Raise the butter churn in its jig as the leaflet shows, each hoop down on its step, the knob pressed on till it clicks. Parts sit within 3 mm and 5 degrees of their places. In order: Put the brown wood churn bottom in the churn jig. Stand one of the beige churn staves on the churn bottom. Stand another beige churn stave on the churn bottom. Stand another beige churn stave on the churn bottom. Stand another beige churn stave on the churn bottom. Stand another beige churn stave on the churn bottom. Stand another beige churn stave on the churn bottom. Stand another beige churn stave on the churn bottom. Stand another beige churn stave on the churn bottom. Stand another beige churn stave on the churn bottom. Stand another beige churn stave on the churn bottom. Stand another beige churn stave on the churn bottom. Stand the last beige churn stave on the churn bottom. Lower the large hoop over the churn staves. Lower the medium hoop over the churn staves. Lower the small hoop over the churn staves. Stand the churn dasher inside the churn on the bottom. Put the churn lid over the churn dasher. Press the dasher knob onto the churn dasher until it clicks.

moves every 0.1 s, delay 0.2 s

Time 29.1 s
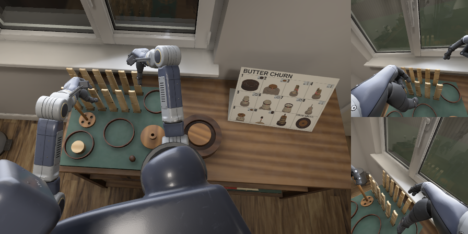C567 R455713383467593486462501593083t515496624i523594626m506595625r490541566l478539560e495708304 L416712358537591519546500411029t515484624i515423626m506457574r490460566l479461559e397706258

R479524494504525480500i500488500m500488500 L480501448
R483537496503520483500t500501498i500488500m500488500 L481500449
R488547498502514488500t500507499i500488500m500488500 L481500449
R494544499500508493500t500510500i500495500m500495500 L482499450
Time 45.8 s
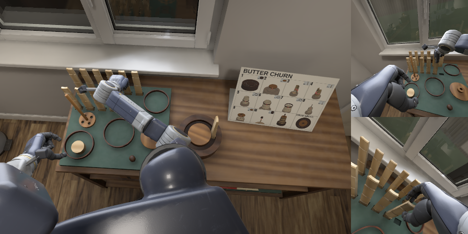C567 R431753383500600500506500600031t515523625i523569625m506570625r490540566l479539560e493705309 L397712308537591519546500411029t515484624i515423626m506457574r490460566l479461559e401717216

R501499499t500506500m500495500
Ri500495500m500495500
Rt500505500i500494500m500495500
Rt500504500i500495500m500495500
Rt500504500i500494500m500495500
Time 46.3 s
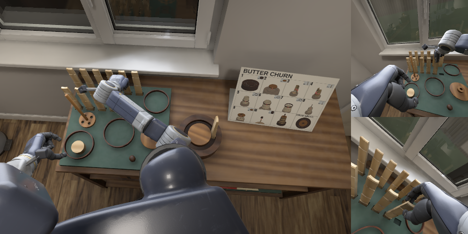C567 R431753383500600500506500600021t515529625i523564626m506565625r490540566l479539560e493705309 L397712308537591519546500411029t515484624i515423626m506457574r490460566l479461559e401717216

Rt500505500i500494500m500495500
Rt500505500i500494500m500495500
Rt500505500i500494500m500495500
Rt500500499i500499500m500495500
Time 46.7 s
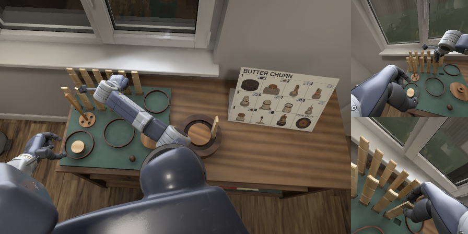C567 R431753383500600500506500600009t515534625i524558626m506559625r490540566l479539560e493705309 L397712308537591519546500411029t515484624i515423626m506457574r490460566l479461559e401717216

Rt500507498i499496498m500498499
Rt501516495i498492497m500495497r500500498l500501498
Rt502525491i498489495m499492495r500500497l501500497
Rt503525490i498488495m499490494
